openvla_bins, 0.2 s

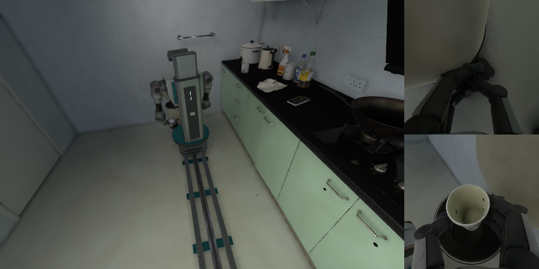R -384 -493 2266, -69 27 67, 32 -72 62, 49, tips 0 -38 145, 23 30 147, 0 29 147, -23 27 146. L -347 -92 2422, 23 39 89, 83 40 -39, 0, tips 0 -1 141, 23 11 139, 0 -11 149, -23 8 139. Base. Camera 1422, -6 -79 -61

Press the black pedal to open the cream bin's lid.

128 128 128 128 128 128 70 128 128 128 128 128 128 128 128 128 128 128 128 128 128 128 128 128 128 0 128 128 128 128 128 128 128 127 128 128 127 129 128 128 128
